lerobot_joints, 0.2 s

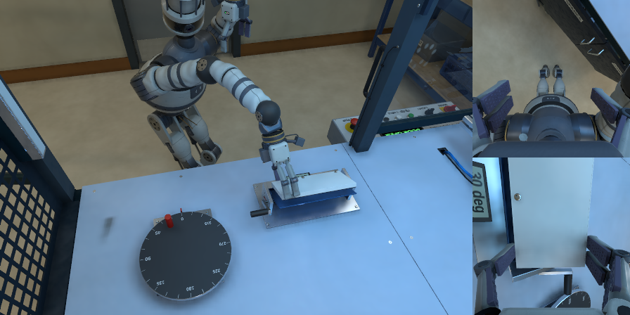R joints 140 -14 -47 50 41 -53 112, 663 -318 104, 47 -27 -84, 60 -60 53, 104. L joints 170 6 85 69 -33 -110 71, 282 -2 307, 0 0 -100, 0 -100 0, 120. Torso joints 392. Camera 834 -853 850, -36 56 -75, 84 54 0
{"right_j1.pos": 139.7, "right_j2.pos": -14.1, "right_j3.pos": -47.0, "right_j4.pos": 49.7, "right_j5.pos": 41.0, "right_j6.pos": -52.9, "right_j7.pos": 112.0, "right_grip.pos": 87, "left_j1.pos": 169.7, "left_j2.pos": 6.2, "left_j3.pos": 84.7, "left_j4.pos": 69.2, "left_j5.pos": -33.2, "left_j6.pos": -110.3, "left_j7.pos": 71.1, "left_grip.pos": 100, "t1.pos": 391.8}

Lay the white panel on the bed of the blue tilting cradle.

{"right_j1.pos": 138.0, "right_j2.pos": -13.0, "right_j3.pos": -47.0, "right_j4.pos": 48.1, "right_j5.pos": 41.1, "right_j6.pos": -52.2, "right_j7.pos": 112.3, "right_grip.pos": 79, "left_j1.pos": 169.6, "left_j2.pos": 6.1, "left_j3.pos": 84.7, "left_j4.pos": 69.1, "left_j5.pos": -33.2, "left_j6.pos": -110.3, "left_j7.pos": 71.1, "left_grip.pos": 100, "t1.pos": 391.8}
